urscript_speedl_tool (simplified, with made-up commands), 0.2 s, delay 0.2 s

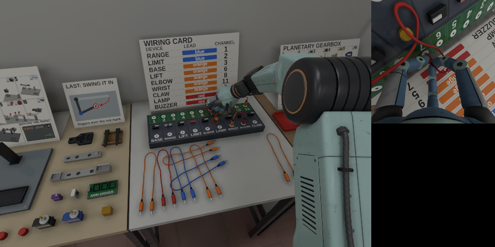R 118 524 631, -50 76 41, -58 -65 50, 7, tips 0 -18 147, 8 3 142, -8 3 142. Base. Camera 598, 0 72 70, 100 0 0

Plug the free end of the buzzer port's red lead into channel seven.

speedl(in_tool([0.001, -0.016, 0.030, 0.00, 0.00, 0.00]), a=5)
rq_move(255)
set_thumb([0.000, 0.000, 0.000])
set_index([0.000, 0.000, 0.000])
set_middle([0.000, 0.000, 0.000])
set_base([0.000, 0.000, 0.00])
